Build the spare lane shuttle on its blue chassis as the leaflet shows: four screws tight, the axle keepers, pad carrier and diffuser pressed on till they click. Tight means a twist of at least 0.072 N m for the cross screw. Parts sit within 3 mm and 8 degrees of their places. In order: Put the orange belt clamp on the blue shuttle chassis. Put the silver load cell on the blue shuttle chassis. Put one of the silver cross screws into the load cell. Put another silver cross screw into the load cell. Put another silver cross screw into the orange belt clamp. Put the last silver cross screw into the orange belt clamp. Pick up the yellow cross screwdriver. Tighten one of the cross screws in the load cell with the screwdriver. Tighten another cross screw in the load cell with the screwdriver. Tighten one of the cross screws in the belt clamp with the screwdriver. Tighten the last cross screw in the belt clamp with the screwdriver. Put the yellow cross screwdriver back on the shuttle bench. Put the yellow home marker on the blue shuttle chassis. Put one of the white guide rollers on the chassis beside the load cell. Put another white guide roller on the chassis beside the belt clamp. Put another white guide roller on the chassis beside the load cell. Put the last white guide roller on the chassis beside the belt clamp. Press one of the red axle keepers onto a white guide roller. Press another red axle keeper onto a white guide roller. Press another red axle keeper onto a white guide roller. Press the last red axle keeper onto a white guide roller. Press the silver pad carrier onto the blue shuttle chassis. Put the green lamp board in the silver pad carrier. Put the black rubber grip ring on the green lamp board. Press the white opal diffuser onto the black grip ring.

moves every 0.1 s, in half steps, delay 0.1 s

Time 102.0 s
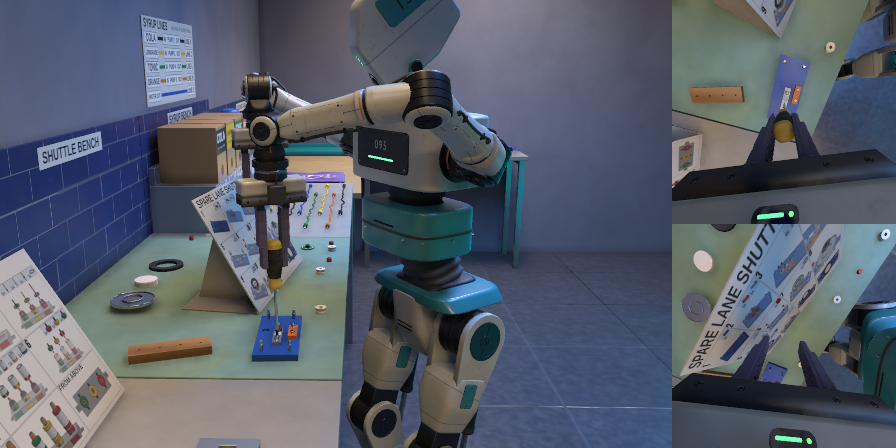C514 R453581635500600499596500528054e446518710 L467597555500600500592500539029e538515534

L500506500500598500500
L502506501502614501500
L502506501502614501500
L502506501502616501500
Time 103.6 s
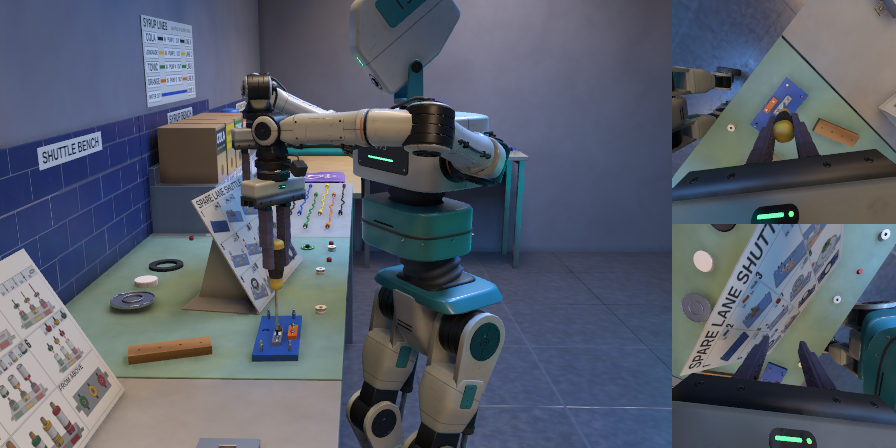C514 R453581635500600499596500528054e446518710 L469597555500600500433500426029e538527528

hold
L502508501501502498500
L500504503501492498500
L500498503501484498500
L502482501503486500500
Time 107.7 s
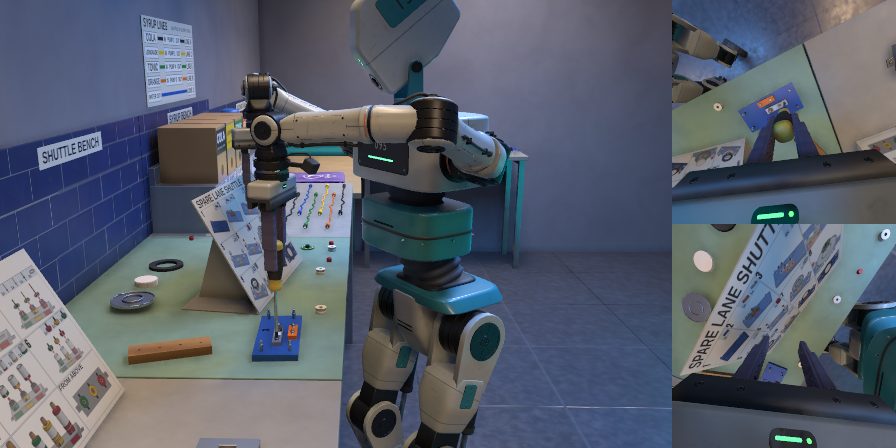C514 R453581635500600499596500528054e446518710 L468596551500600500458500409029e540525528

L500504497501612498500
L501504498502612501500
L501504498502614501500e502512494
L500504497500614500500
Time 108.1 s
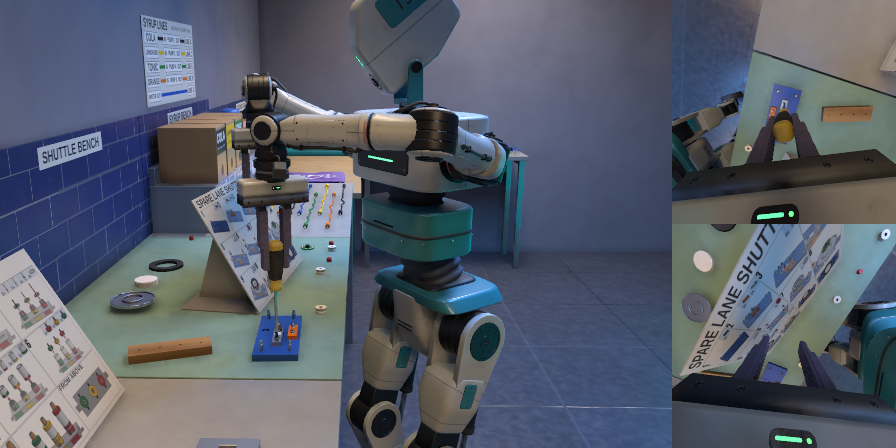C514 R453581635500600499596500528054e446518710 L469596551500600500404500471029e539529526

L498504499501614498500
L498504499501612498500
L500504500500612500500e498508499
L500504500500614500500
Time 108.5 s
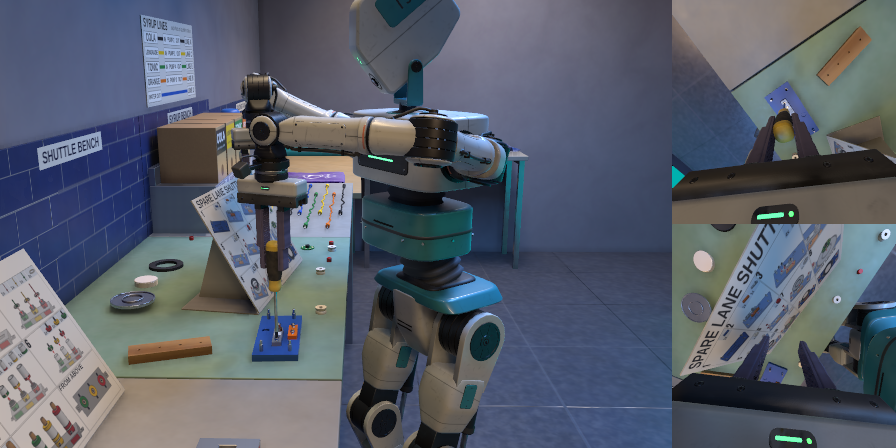C514 R453581635500600499596500528054e446518710 L468596551500600500415500552029e539532526

L500504500500606500500
L500498500501566498500
L500492500501516498500
L502490501500458500500
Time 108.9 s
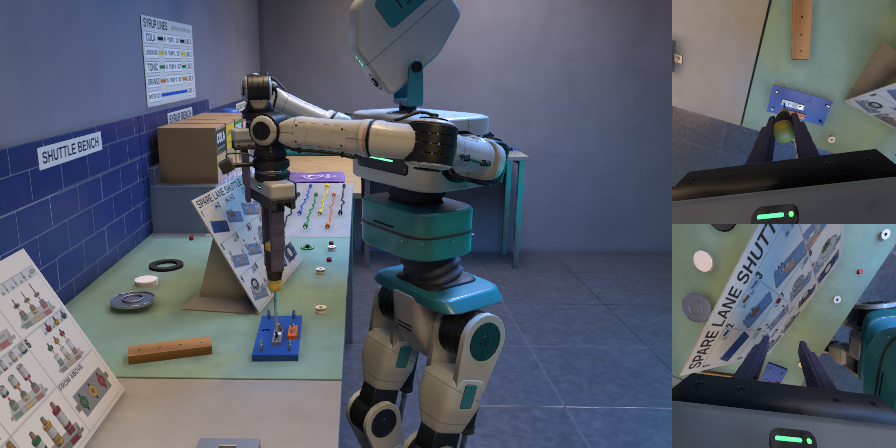C514 R453581635500600499596500528054e446518710 L468596551500600500459500591029e539533525

L502494501500410500500
L502498501500390500500e499484504
L500498500500386500500
L502498501500386500500
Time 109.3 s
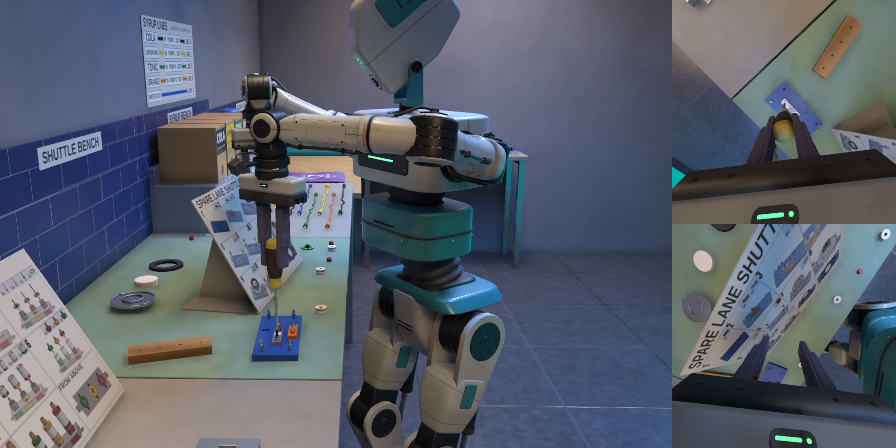C514 R453581635500600499596500528054e446518710 L468595551500600500412500547029e539531526

L502500501500386500500
L500500500500386500500e502484504
L499500502500386500500
L500500503500386500500
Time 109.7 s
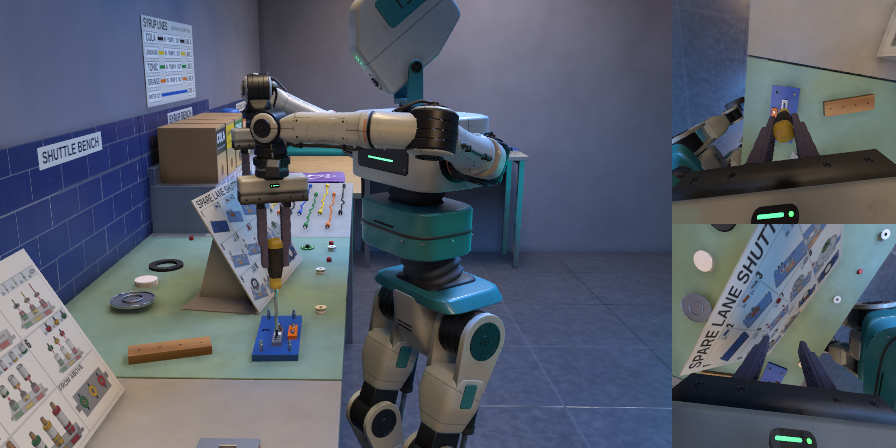C514 R453581635500600499596500528054e446518710 L469595551500600500407500463029e539528527

L500500503500388500500
L499498502500388500500e500482507
L499498502500386500500
L497498500500386500500
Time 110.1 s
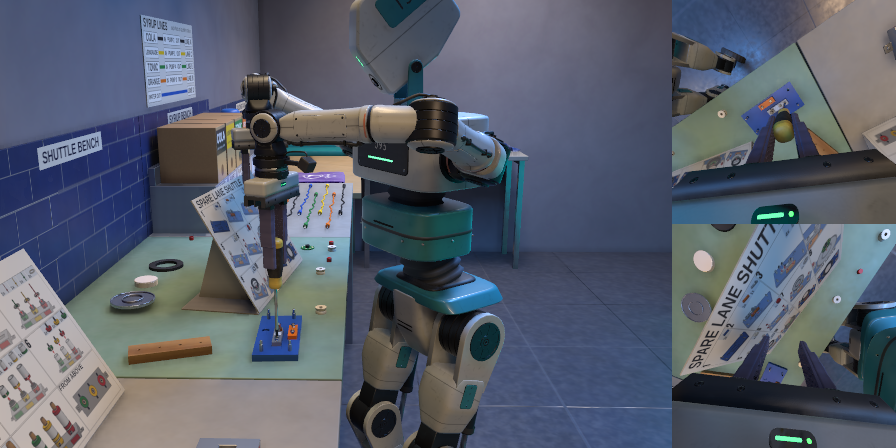C514 R453581635500600499596500528054e446518710 L468595551500600500467500406029e539525528

L499500502498386499500
L498500499498386499500e500478510
L497500500500386500500
L498498499500386500500
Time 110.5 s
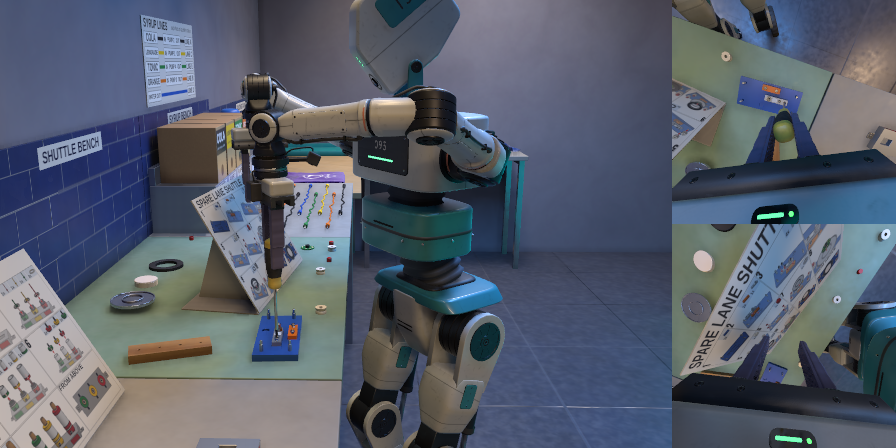C514 R453581635500600499596500528054e446518710 L468595551501600500550500414029e539522529

L500500500500386500500
L498500499498386499500
L498500499498386499500e499476514
L500498497498386499500
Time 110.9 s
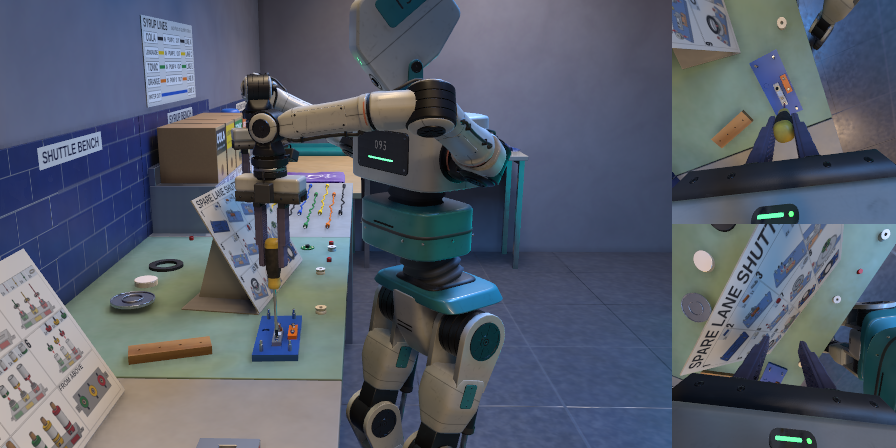C514 R453581635500600499596500528054e446518710 L468595551501600500598499482029e539518531

L501500498500394500500
L500508500500434500500
L500514500
L500510500
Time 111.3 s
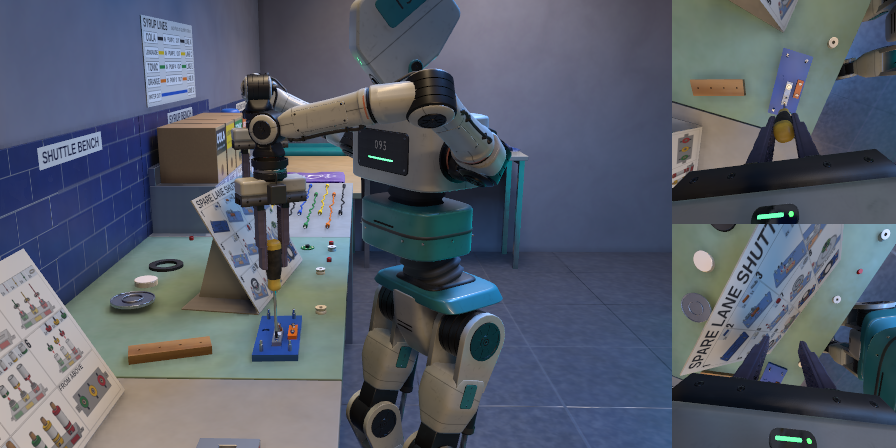C514 R453581635500600499596500528054e446518710 L468596551500600500590500543029e539515533

L500506500500500500500
hold
hold
L502506501500548500500
L502506501500596500500
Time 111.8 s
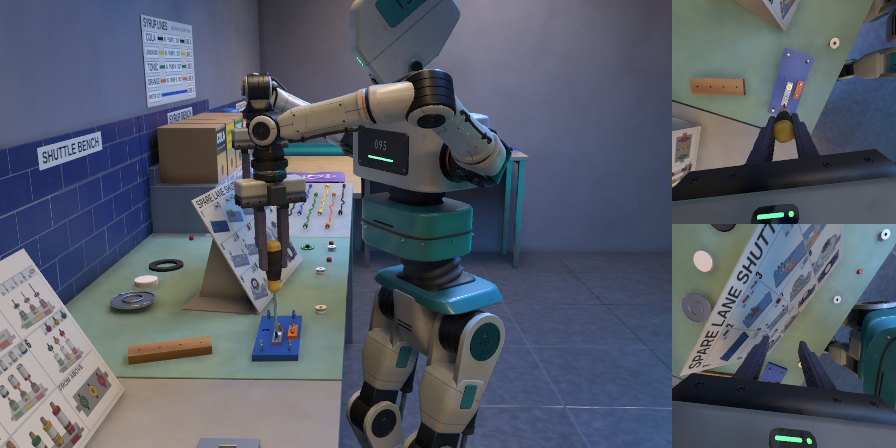C514 R453581635500600499596500528054e446518710 L468596551500600500592500539029e539515533

L502506501502614501500
L503506500502616501500
L503506500502616501500e500518490
L500506500501616498500
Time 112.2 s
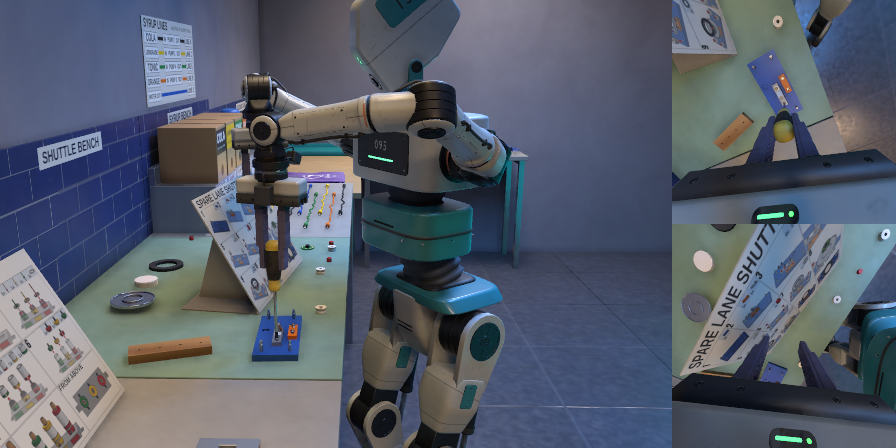C514 R453581635500600499596500528054e446518710 L468596551500600500591500458029e539519531

L500506500500616500500
L503506500502616501500
L501506498502616501500
L501506498503618500500e500516493
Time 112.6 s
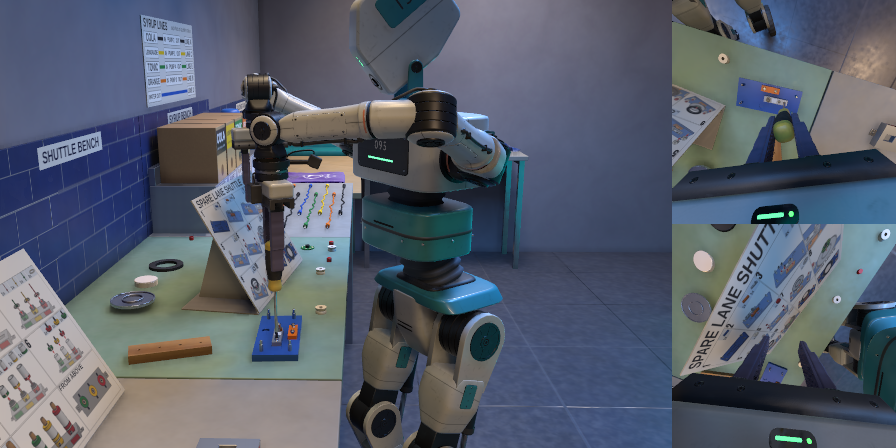C514 R453581635500600499596500528054e446518710 L468596552500600500527500404029e539523529

L501506498501616498500
L501506498500616500500
L501506498502616501500
L501506498503616500500
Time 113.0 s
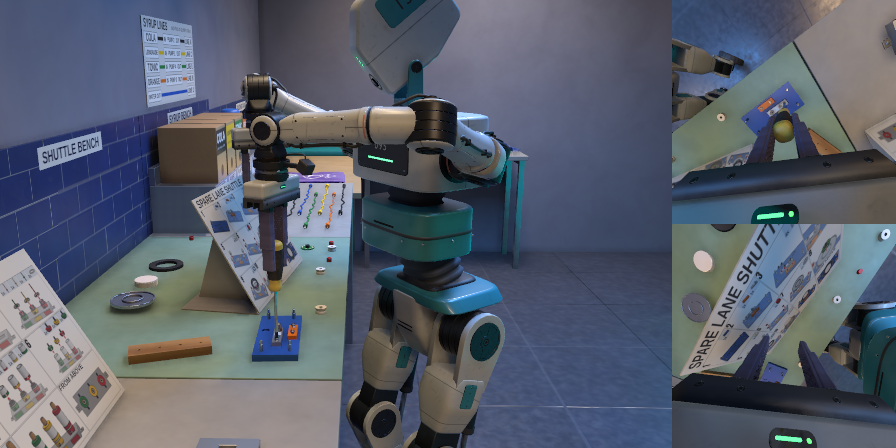C514 R453581635500600499596500528054e446518710 L468596551500600499444500417029e539526528

L501506498503616500500e499514494
L501506498503616500500
L501506498503616500500
L501506498501616498500
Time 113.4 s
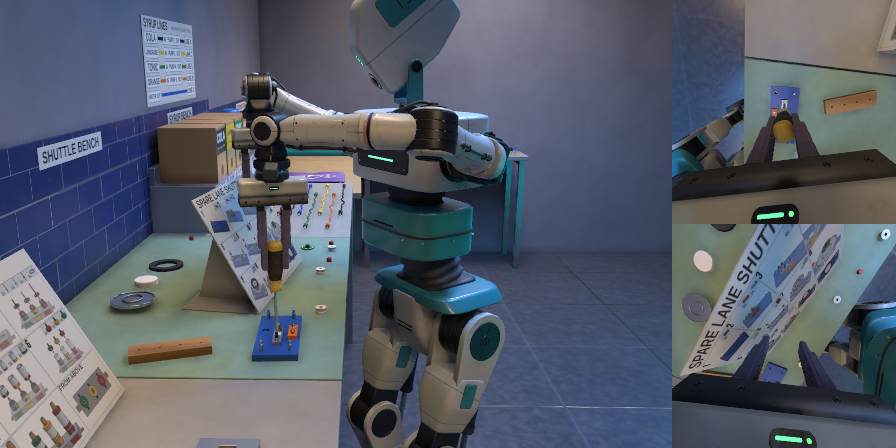C514 R453581635500600499596500528054e446518710 L468596551500600500401500489029e539529526

L500506500501616498500
L500506500501616498500e498510499
L500506497501616498500
L498504499501610498500
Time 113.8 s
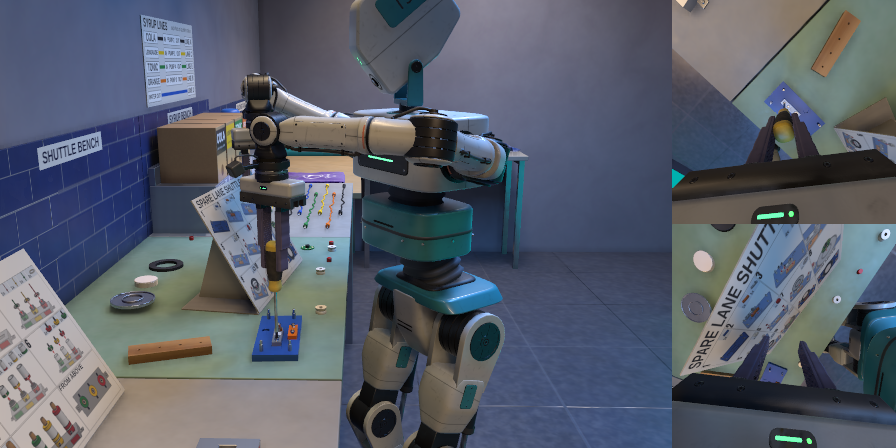C514 R453581635500600499596500528054e446518710 L468596551500600500427500568029e539532526

L501498498501570498500
L503492500500518500500
L503490500500456500500
L502494501500410500500e499484504
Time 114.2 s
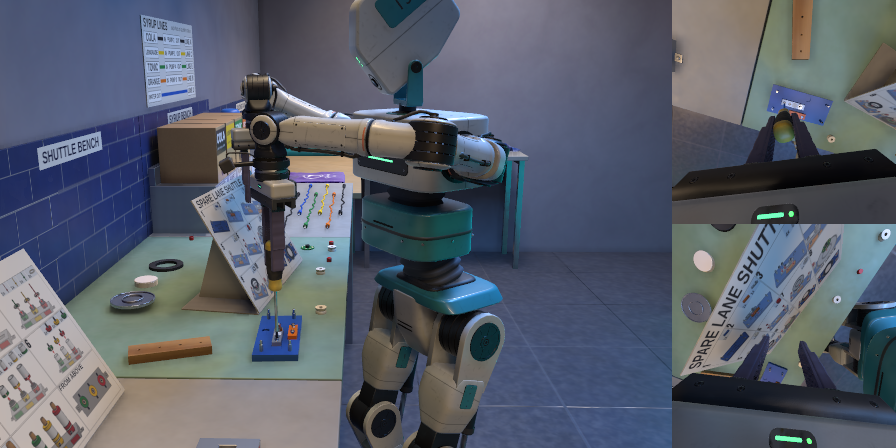C514 R453581635500600499596500528054e446518710 L468596551500600500454500589029e539533525

L500498500500390500500
L500500500500386500500
L502500501500386500500
L500500503500388500500e502484504
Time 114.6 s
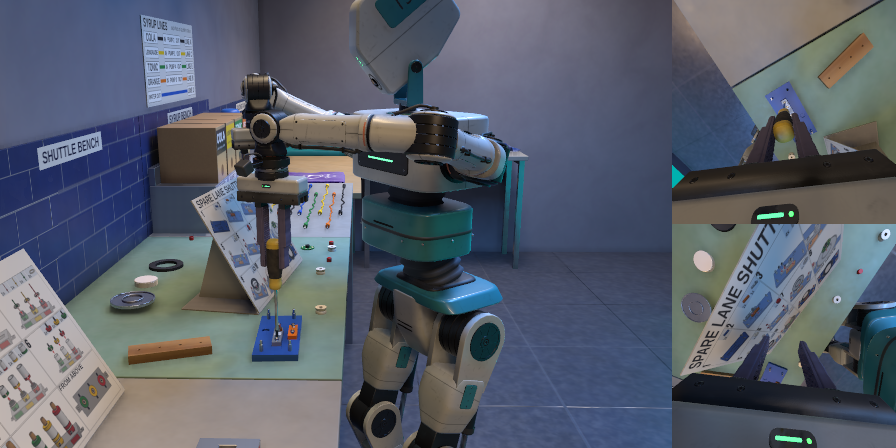C514 R453581635500600499596500528054e446518710 L468595551500600500404500527029e539530526

L500498503500386500500
L500498503500386500500
L499500502500386500500
L500500500500386500500
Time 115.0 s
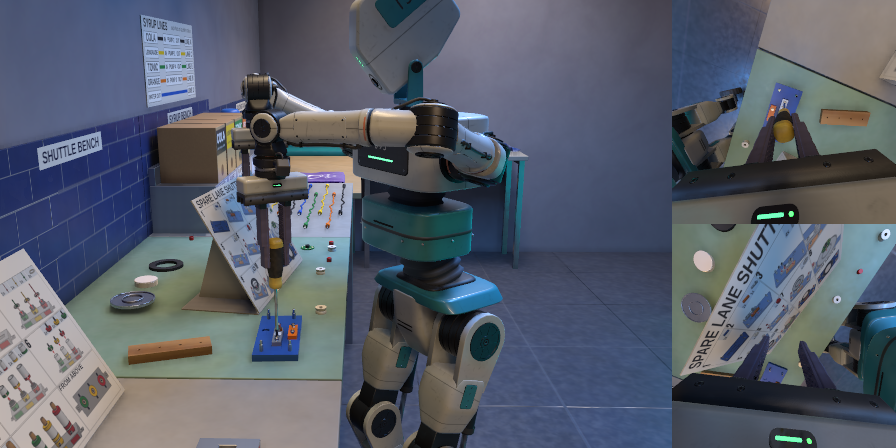C514 R453581635500600499596500528054e446518710 L468595551500600500417500444029e539527527

L500500500500386500500e502480507
L499500502500386500500
L498498503500386500500
L497498500498386499500
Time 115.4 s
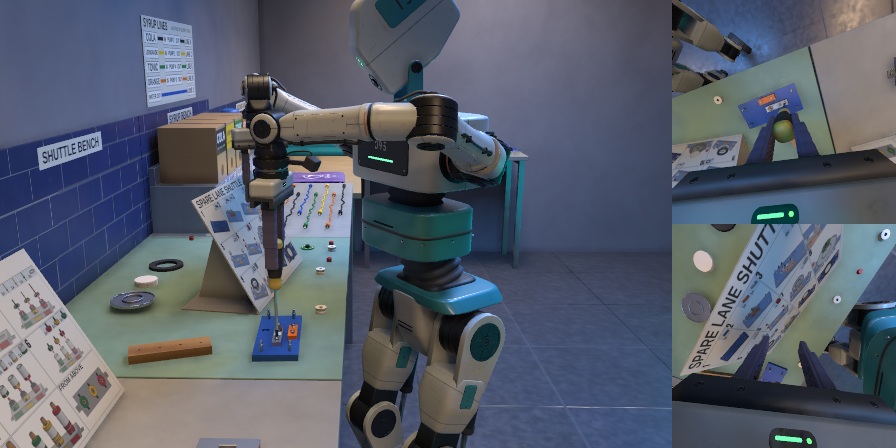C514 R453581635500600499596500528054e446518710 L468595552500600501488501401029e540524528

L498500499498386499500
L498500499500386500500
L500500500499386502500e501478508
L500500500498386499500
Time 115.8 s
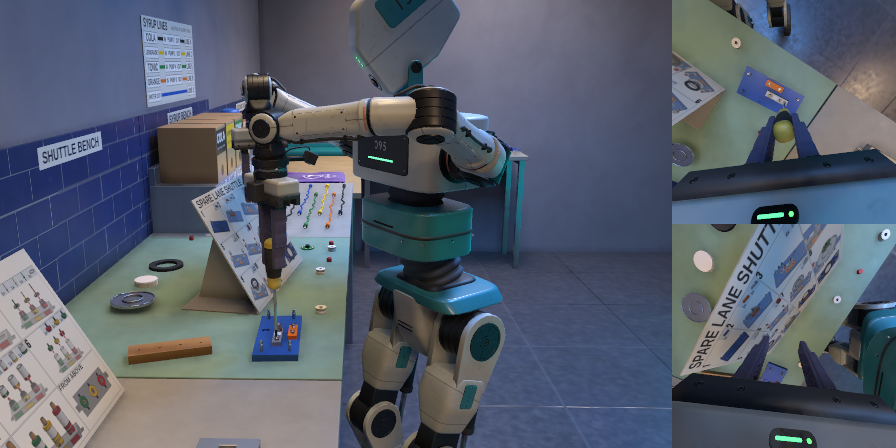C514 R453581635500600499596500528054e446518710 L468595551500600501568500427029e539521530

L498498499498388499500
L498500499500388500500
L498498499500386500500e502476514
L501500498500394500500
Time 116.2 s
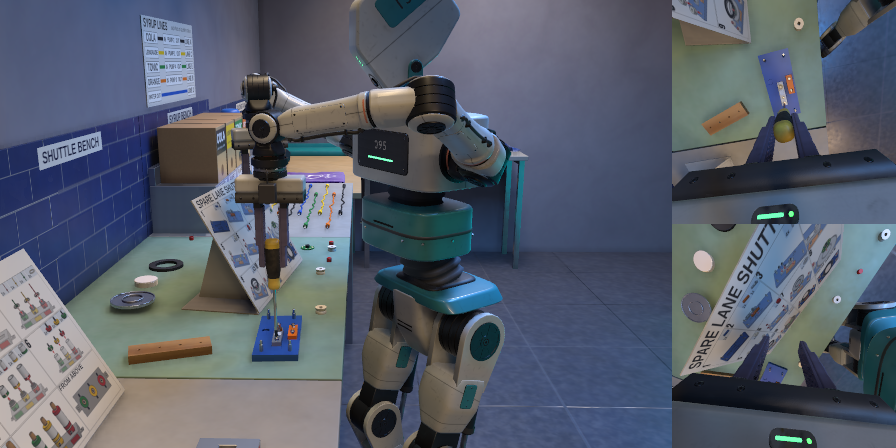C514 R453581635500600499596500528054e446518710 L468595551500600500600500504029e539517532

L500506500500434500500
L500514500500476500500
hold
L500506500
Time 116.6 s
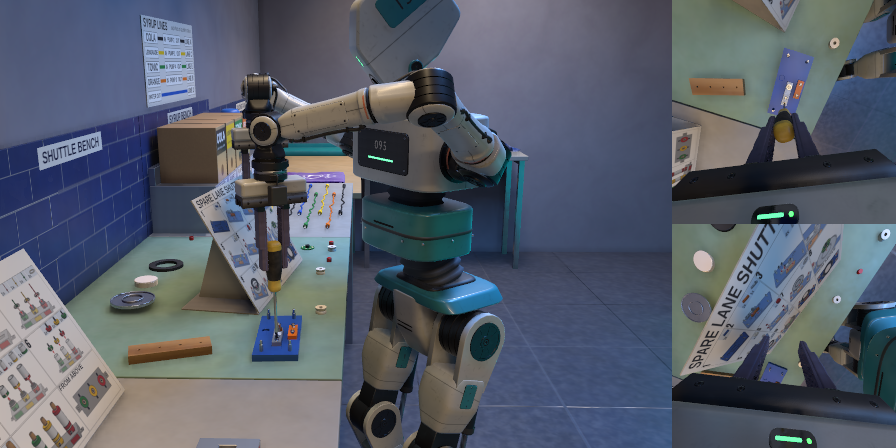C514 R453581635500600499596500528054e446518710 L468596551500600500590500543029e539514534

hold
hold
L500506500500550500500
L500506500500598500500
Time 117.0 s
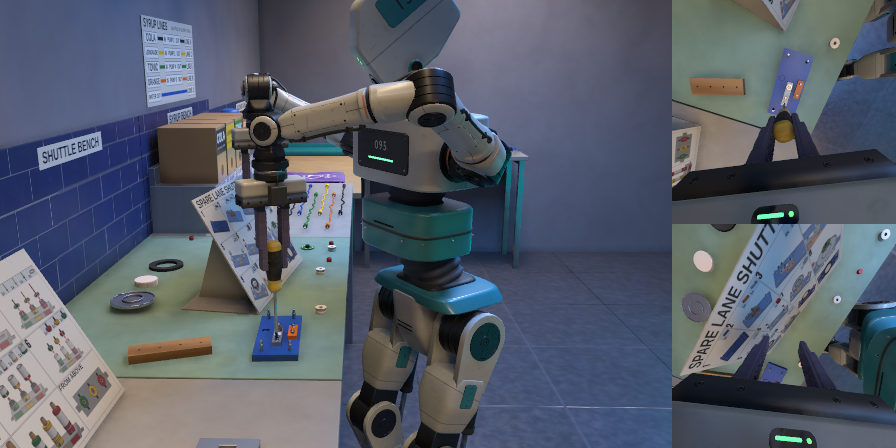C514 R453581635500600499596500528054e446518710 L468596551500600500592500539029e539514534

L500506500500614500500
L502506501502614501500
L503506500502616501500e501518488
L500506500502616501500
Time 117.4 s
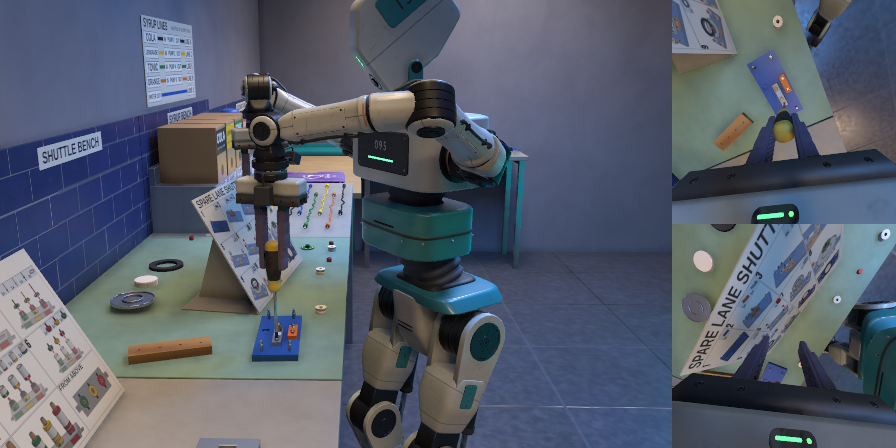C514 R453581635500600499596500528054e446518710 L468597552500600500591500458029e539519531

L500506500500616500500
L500506500500616500500
L501506498503616500500
L501506498503616500500e504516491
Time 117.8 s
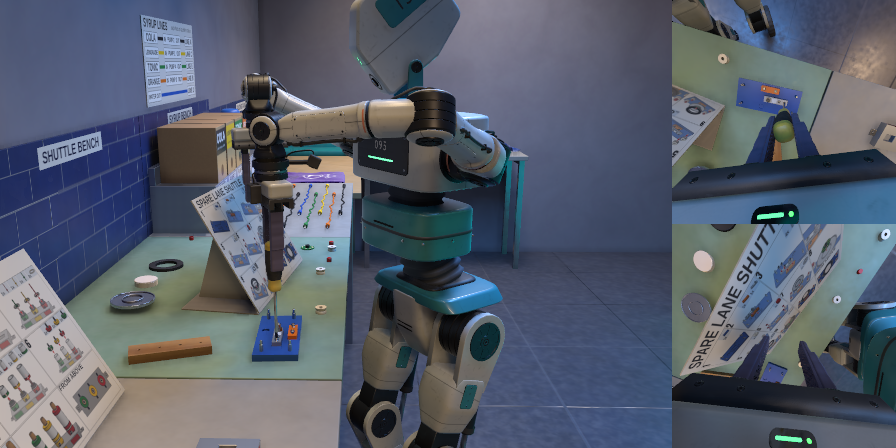C514 R453581635500600499596500528054e446518710 L468597552501600499527499404029e539522529

L501506498502616501500
L503506500502616501500
L501506498503616500500
L501506498503618500500
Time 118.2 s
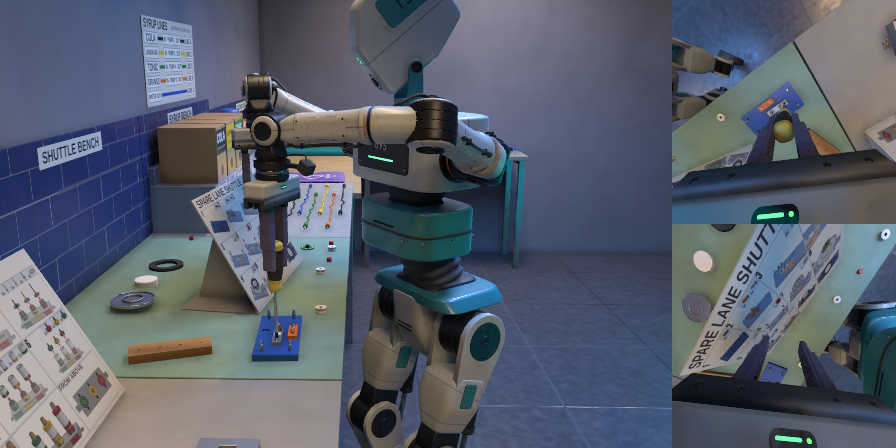C514 R453581635500600499596500528054e446518710 L468597551500600499444499417029e539526528

L501504498503616500500e502514494
L501504498503616500500
L500504500501616498500
L500504500501616498500
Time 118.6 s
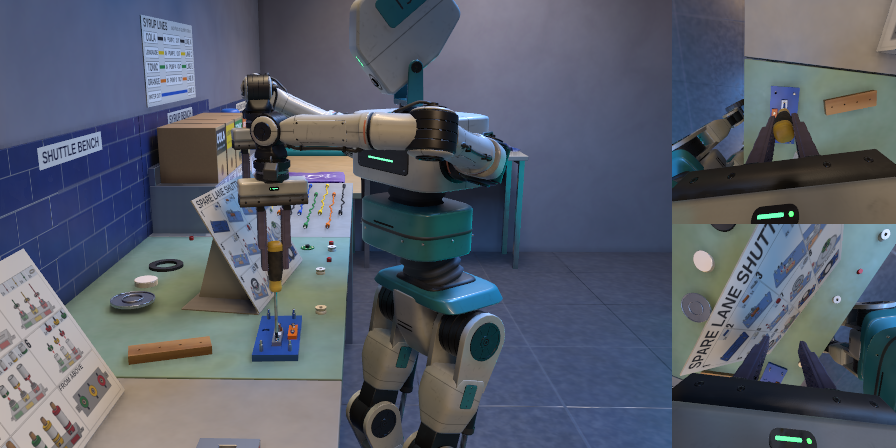C514 R453581635500600499596500528054e446518710 L468597551500600500401500489029e539529527

L500504500501616498500e500512497
L501504498503616500500
L501504498503616500500
L500504500501610498500
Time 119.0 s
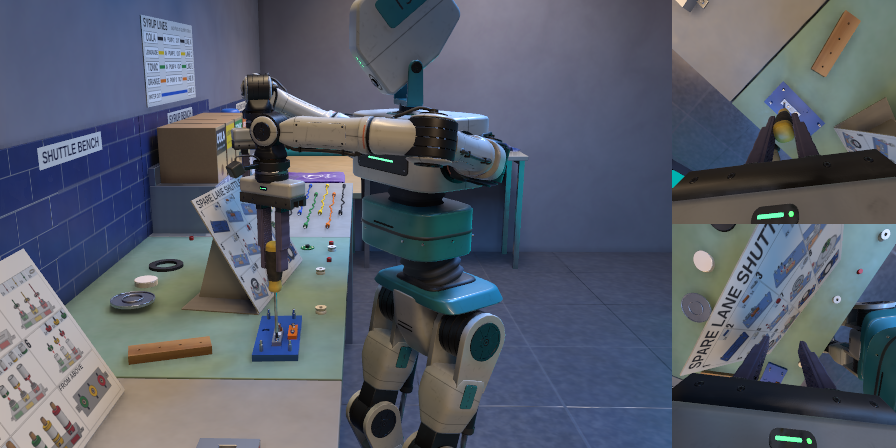C514 R453581635500600499596500528054e446518710 L468597551500600500427500568029e539531526

L500498500501570498500
L500492500501518498500
L503490500500456500500e500486503
L502494501500410500500e503482502
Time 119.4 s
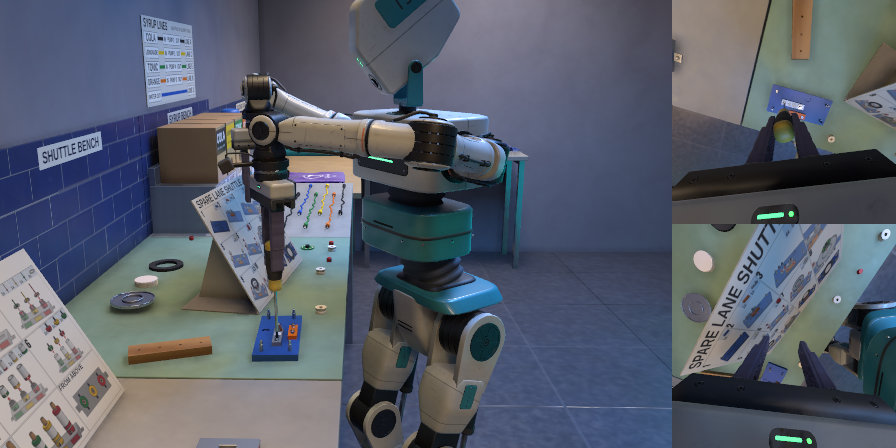C514 R453581635500600499596500528054e446518710 L468596551500600500454500589029e539533526

L502498501500390500500
L502500501500386500500
L502500501500386500500
L502498501500386500500e502484504
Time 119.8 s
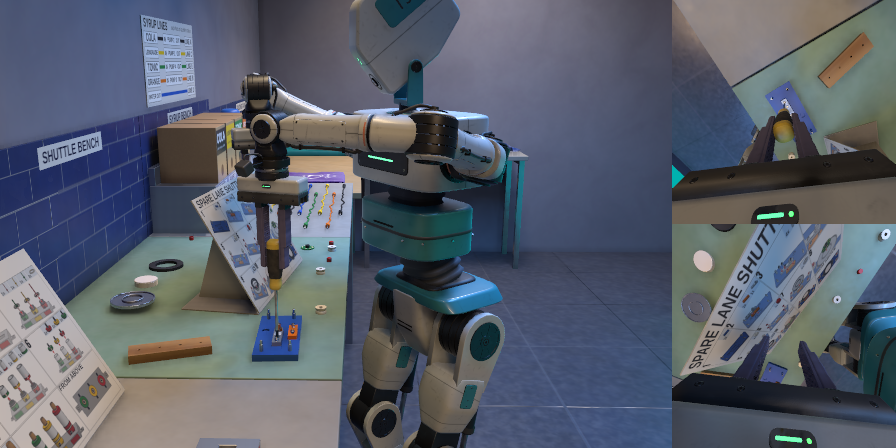C514 R453581635500600499596500528054e446518710 L469595551500600500404500527029e539530526

L499498502500386500500
L499500502500388500500
L499500502500388500500
L500500503500386500500e501482506
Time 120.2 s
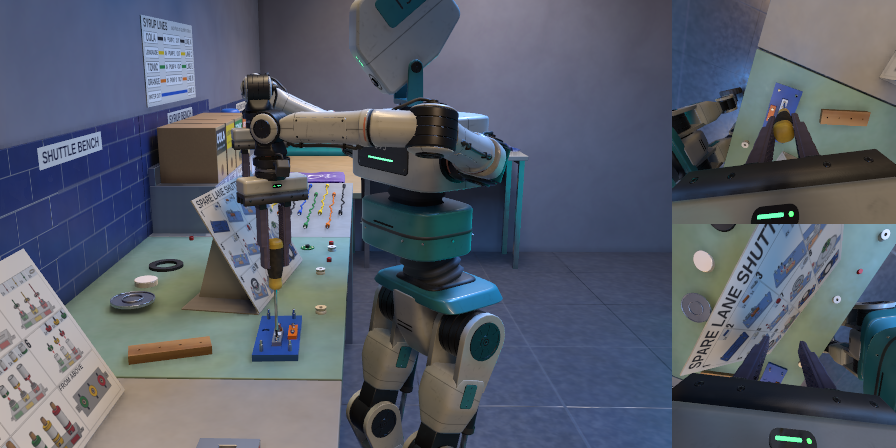C514 R453581635500600499596500528054e446518710 L468595551500600500417500445029e539528527

L500498503500386500500
L499498502498386499500
L500500500498386499500
L497500500500386500500e501480508
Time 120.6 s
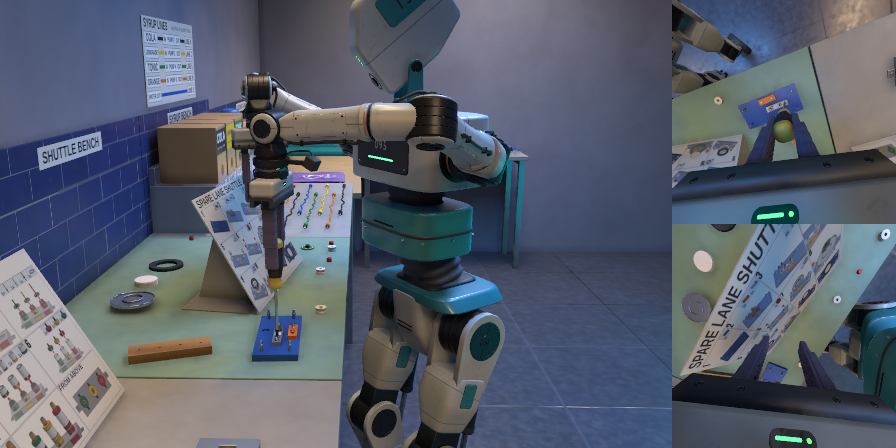C514 R453581635500600499596500528054e446518710 L468595552501600500488500401029e539524528

L497500500500386500500
L498498499498386499500
L498500499498386499500
L498500499499386502500
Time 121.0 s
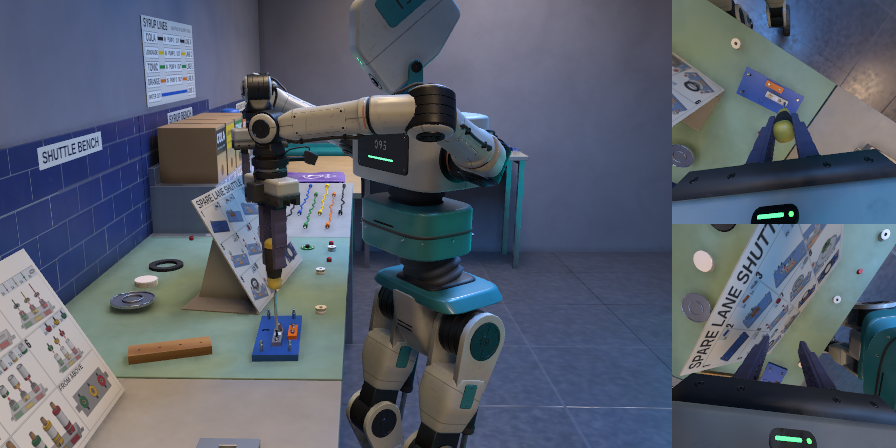C514 R453581635500600499596500528054e446518710 L468595552501600500568500427029e539520530

L498500499499386502500e502478511
L500498500500386500500
L498498499500386500500
L500500497500394500500
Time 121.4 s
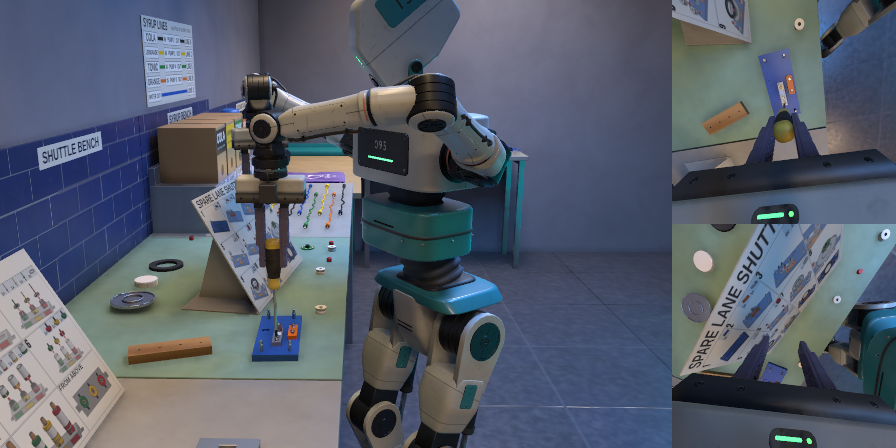C514 R453581635500600499596500528054e446518710 L468595551500600500600500504029e539516532

L500508500500434500500
L500512500
L500510500
L500506500500500500500
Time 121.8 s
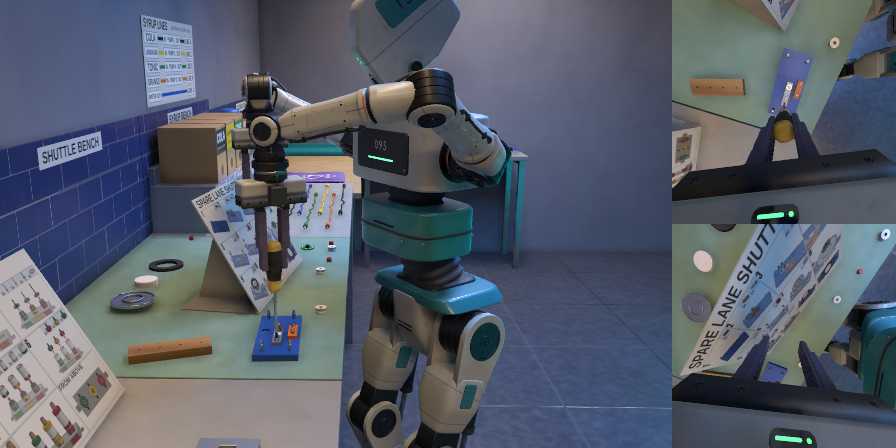C514 R453581635500600499596500528054e446518710 L468597551500600500590500543029e539514533

hold
hold
L500506500500548500500
L500506500500596500500e500516490
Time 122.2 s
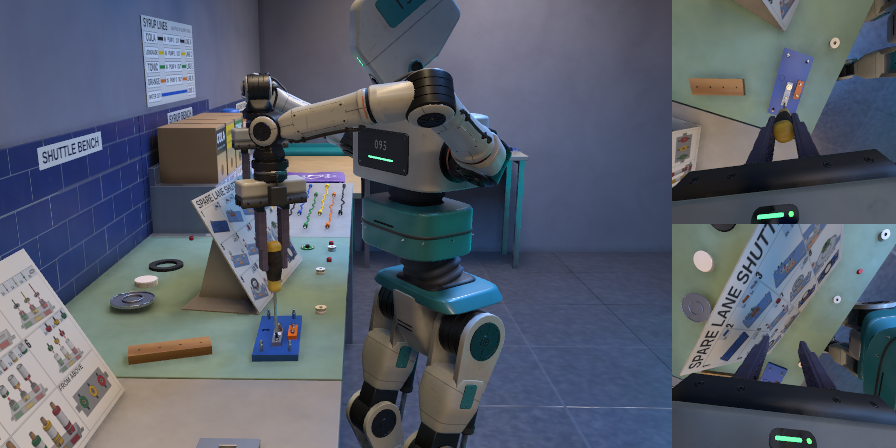C514 R453581635500600499596500528054e446518710 L468597551500600500592500539029e539514534

L500506500503614500500
L500506500502616501500
L502506501502616501500
L502506501502616501500e503518490
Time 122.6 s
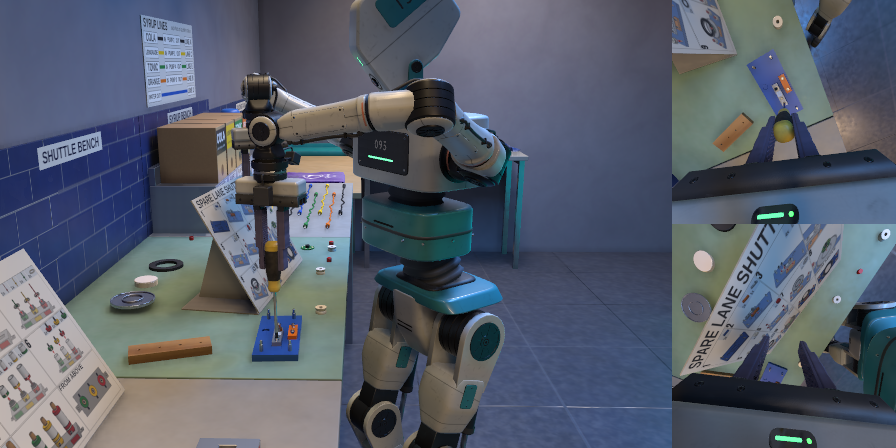C514 R453581635500600499596500528054e446518710 L468597552501600500590499457029e539518531

L502506501502616501500
L502506501502616501500
L501506498503616500500
L501506498503618500500
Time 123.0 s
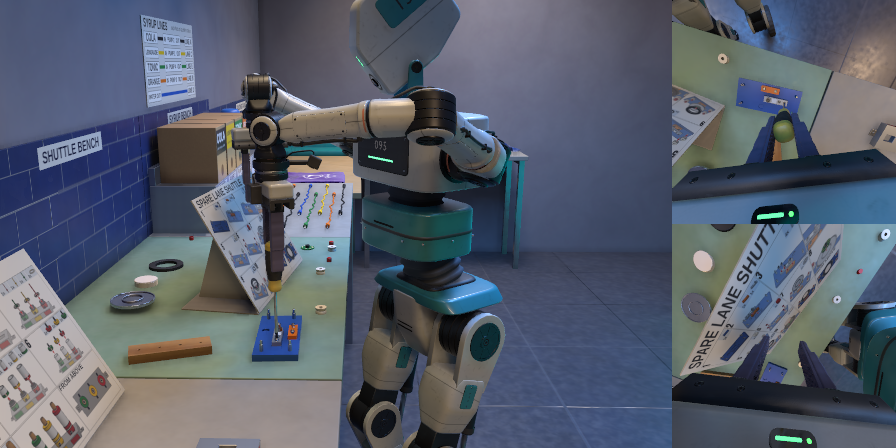C514 R453581635500600499596500528054e446518710 L468597552501600499527499404029e539522529

L501506498502616501500e504514491
L501506498502616501500
L500506500503616500500
L500506500503616500500
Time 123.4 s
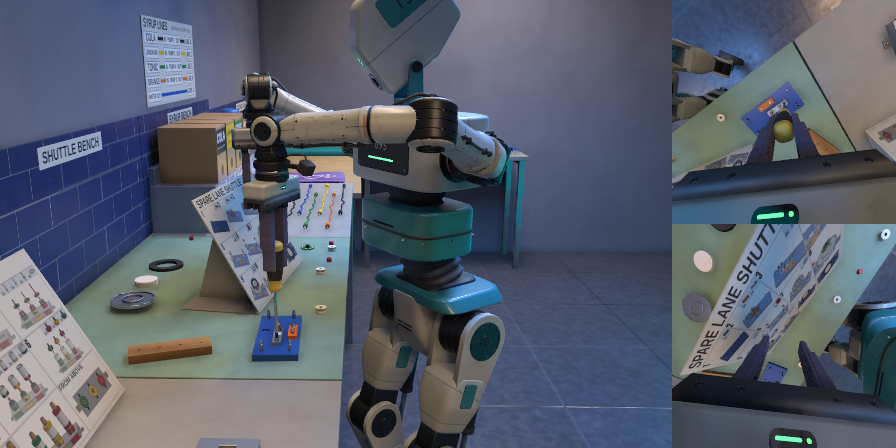C514 R453581635500600499596500528054e446518710 L468597551500600499444500417029e539525528

L501504498503616500500
L501504498503616500500e502514494
L501504498503616500500
L500504500503616500500
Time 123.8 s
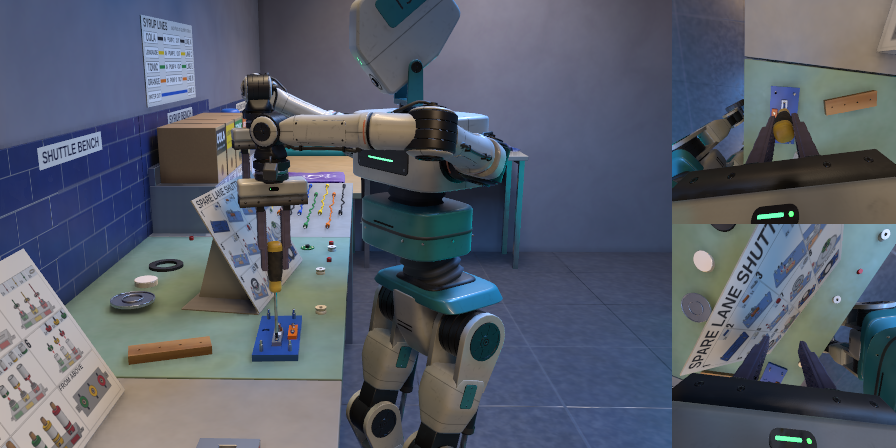C514 R453581635500600499596500528054e446518710 L468597551500600500401500489029e539529527

L500504500501618498500
L500504500501618498500e500512497
L500504500503616500500
L500504500501608498500
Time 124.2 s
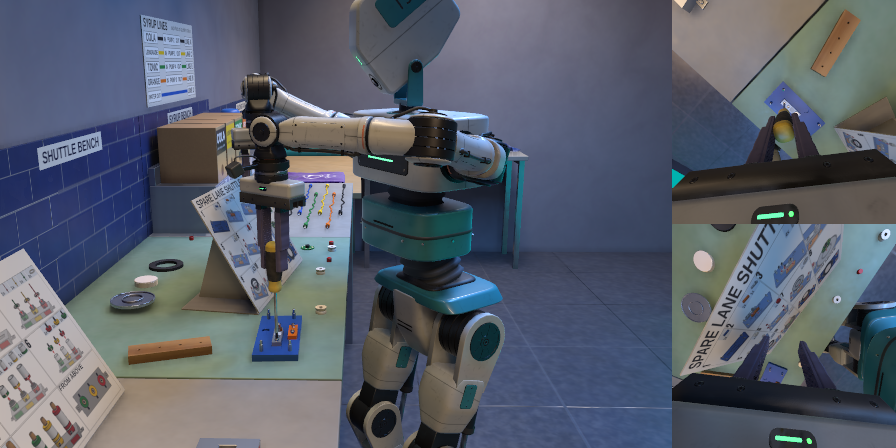C514 R453581635500600499596500528054e446518710 L468597551500600500427500569029e539531526

L500498500500568500500
L500492500500518500500
L503490500501458498500
L502494501500410500500e502482504
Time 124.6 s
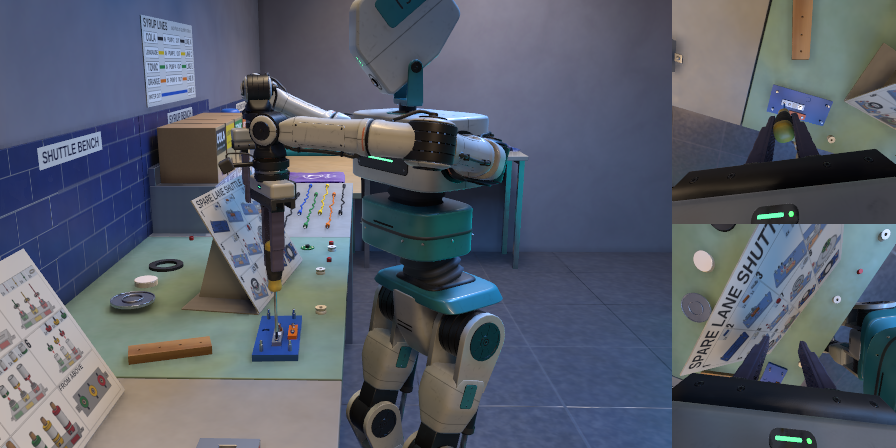C514 R453581635500600499596500528054e446518710 L468596551500600500454500589029e539533526

L502498501500390500500
L502498501500386500500
L502500501500386500500
L499500502500386500500
